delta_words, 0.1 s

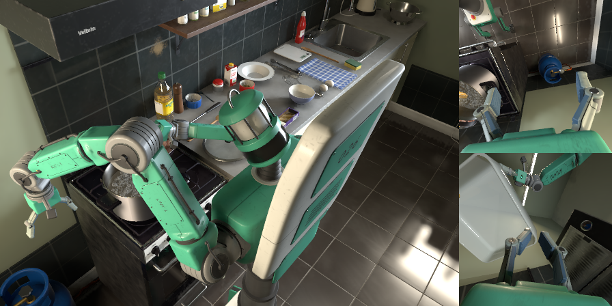R -288 878 1081, -59 -44 -68, 36 -89 27, 15. L -481 921 700, 0 100 0, -65 0 -76, 116. Base. Camera 1215, 3 67 75, 100 -4 0

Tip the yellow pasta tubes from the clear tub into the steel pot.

R right 8 up 1 away 9 tipnear 3 tipleft 3 close 15 L right 0 B500500500
